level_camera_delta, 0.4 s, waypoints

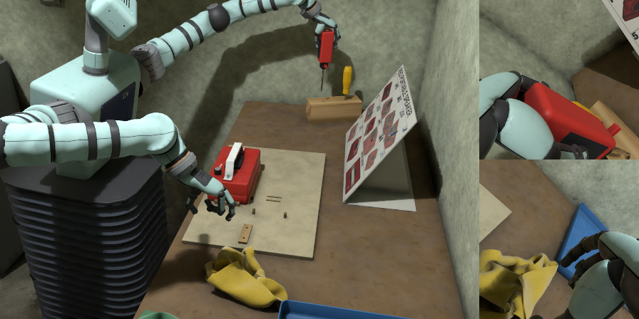R -67 598 795, 0 100 0, 95 0 -33, 42, tips 13 2 98, 13 76 99, 6 36 62. L 287 487 1596, 0 100 0, -99 0 -10, 37, tips 13 -13 104, 20 -62 105, 6 -62 105. Base. Camera 769, -1 50 86, 100 1 0

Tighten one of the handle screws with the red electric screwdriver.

R499500500500500500499t500501500i500500500m500501500 L419486378501526500486t501481496i499510498m500511497 B500500500
